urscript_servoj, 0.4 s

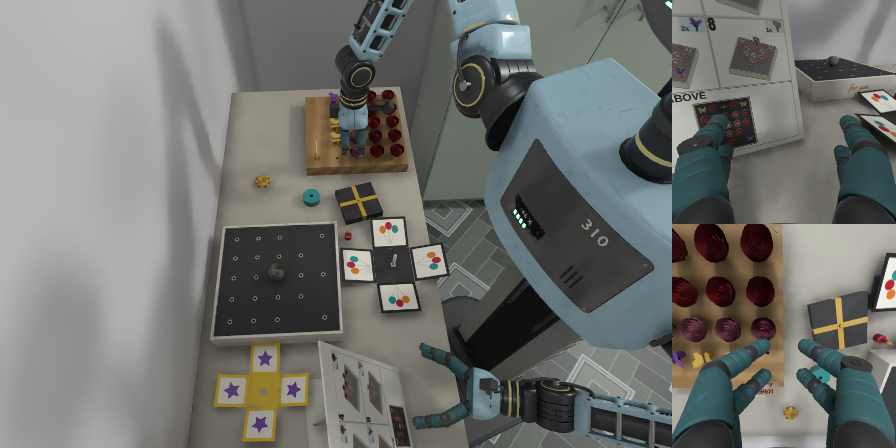R joints 17 129 -76 128 101 -27 -72, 179 -498 880, 1 0 -100, 34 94 1, 28, tips 19 -22 131, 19 22 131, -19 22 131, -19 -22 131. L joints -46 30 -30 117 -147 -14 -124, 274 63 816, 80 -54 -26, -56 -83 0, 112, tips 19 66 131, 19 -66 131, -19 -66 131, -19 66 131. Torso joints 733. Base. Camera 483 142 1642, -20 -49 -85, -92 39 -1
servoj([0.2886, 2.2545, -1.3288, 2.2278, 1.7547, -0.4710, -1.2580]) # right
rq_move(191) # right
set_thumb([0.019, -0.022, 0.131]) # right
set_index([0.019, 0.022, 0.131]) # right
set_middle([-0.019, 0.022, 0.131]) # right
set_ring([-0.019, -0.022, 0.131]) # right
servoj([-0.8100, 0.5251, -0.5195, 2.0342, -2.5677, -0.2471, -2.1558]) # left
rq_move(0) # left
set_thumb([0.019, 0.066, 0.131]) # left
set_index([0.019, -0.066, 0.131]) # left
set_middle([-0.019, -0.066, 0.131]) # left
set_ring([-0.019, 0.066, 0.131]) # left
set_torso([0.733])
set_base([0.000, 0.000, 0.0000])

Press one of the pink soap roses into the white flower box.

servoj([0.2849, 2.1864, -1.4515, 2.1396, 1.7453, -0.3858, -1.3396]) # right
set_index([0.019, 0.023, 0.131]) # right
set_base([0.000, 0.000, 0.0001])
